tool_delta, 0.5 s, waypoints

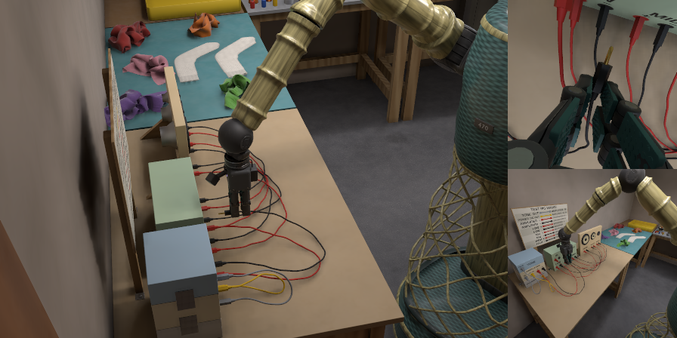R -72 1065 1278, 0 100 1, -18 -1 98, 13. Base. Camera 1193, -2 59 81, 100 3 0

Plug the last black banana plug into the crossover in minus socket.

R526492500501500496493 B500500500
